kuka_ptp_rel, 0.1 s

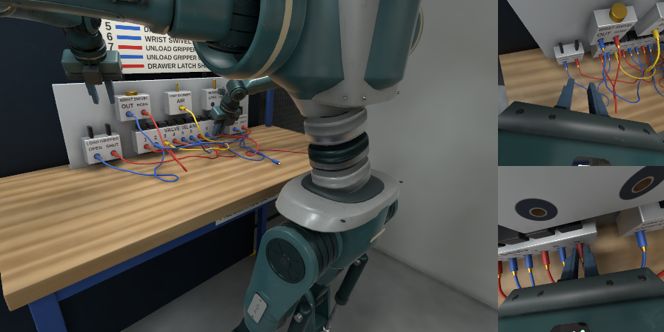R joints 71 32 -95 88 41 -60 71, 587 -136 51, 55 1 -83, 1 -100 0, 11. L joints 103 74 -104 118 81 -55 21, 486 285 229, 50 -24 -83, -43 -90 0, 26. Torso joints 482. Base. Camera -289 499 345, 68 -63 -38, -67 -74 3

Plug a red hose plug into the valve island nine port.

R: PTP_REL {A1 0.06, A2 0.42, A3 -0.35, A4 1.33, A5 0.20, A6 -0.76, A7 0.75}
R: GRIP(0.0)
L: PTP_REL {A1 -0.02, A2 0.25, A3 -0.03, A4 0.38, A5 -0.27, A6 0.06, A7 0.19}
SET_torso({t1 1.2})
